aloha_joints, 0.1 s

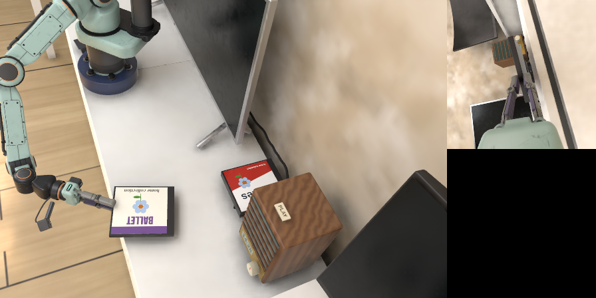R joints 20 106 41 61 -57 47 9, 387 248 31, -15 99 0, 0 0 -100, 9. Camera 722 574 850, -59 -15 -80, -39 92 12
[0.341, 1.851, 0.721, 1.072, -0.988, 0.813, 0.151, 0.10]

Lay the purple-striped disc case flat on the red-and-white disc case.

[0.299, 1.785, 0.707, 1.168, -0.978, 0.759, 0.131, 0.00]
